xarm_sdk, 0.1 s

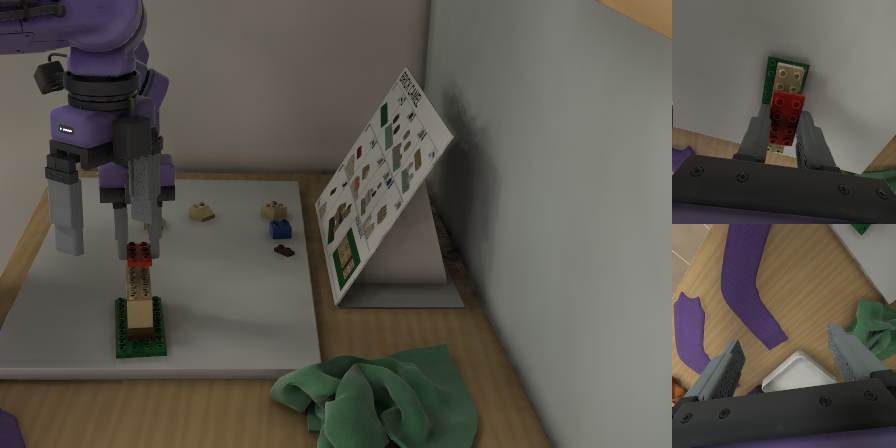R 454 -318 281, 0 0 -100, 56 83 0, 94. L 437 2 121, 0 0 -100, 98 17 0, 31. Base. Camera 617 -1268 662, 6 93 -37, 100 -5 5
right.set_servo_cartesian([453.9, -318.3, 281.2, 179.9, 0.2, 145.6])
right.set_gripper_position(850)
left.set_servo_cartesian([437.5, 2.2, 121.1, -180.0, -0.1, 100.0])
left.set_gripper_position(279)
base.move(0.0, 0.0, 0.0)

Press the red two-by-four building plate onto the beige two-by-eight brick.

right.set_servo_cartesian([453.9, -318.1, 281.3, 179.9, 0.2, 145.6])
left.set_servo_cartesian([434.3, 3.2, 107.4, -180.1, 0.0, 99.2])
left.set_gripper_position(2)
base.move(-0.1, 0.0, 0.0)
